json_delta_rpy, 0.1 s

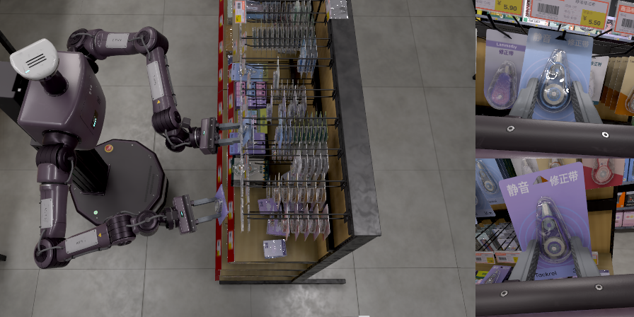R 613 -358 1216, 92 35 -18, 33 -94 -11, 40. L 667 -126 1278, 95 6 30, 5 -100 6, 41. Base. Camera 689 -689 2490, -1 37 -93, 100 8 2

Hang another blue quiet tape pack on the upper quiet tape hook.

{"right": {"grip": 0.30}, "left": {"position": {"x": 3.2, "y": 0.3, "z": -0.9}, "rotation": {"roll": 0.0, "pitch": -1.3, "yaw": 0.4}, "grip": 0.30}}
